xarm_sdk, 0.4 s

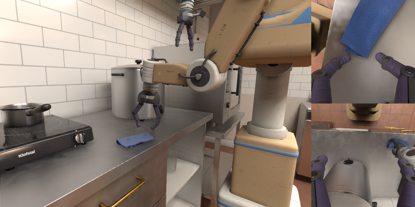R 347 0 1296, 0 0 -100, 0 100 0, 126, tips 0 -74 146, 0 74 147. L 417 194 955, 10 4 -99, 91 39 11, 44, tips 0 31 146, 0 -30 146. Camera -11 733 1159, 57 -81 -16, -82 -58 1
right.set_servo_cartesian([347.2, -0.1, 1296.1, -179.9, -0.1, -180.0])
right.set_gripper_position(850)
right.move_thumb(0.0, -74.4, 146.1)
right.move_index(0.0, 73.6, 146.7)
left.set_servo_cartesian([417.2, 194.5, 954.5, 173.7, 0.2, 113.3])
left.set_gripper_position(300)
left.move_thumb(0.0, 30.8, 146.1)
left.move_index(0.0, -30.3, 146.4)

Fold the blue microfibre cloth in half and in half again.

right.set_servo_cartesian([347.2, -0.1, 1296.0, -179.9, -0.1, -180.0])
left.set_servo_cartesian([419.3, 205.0, 959.8, 175.4, 0.9, 127.7])
left.set_gripper_position(129)
left.move_thumb(0.0, 18.8, 145.2)
left.move_index(0.0, -18.4, 145.6)
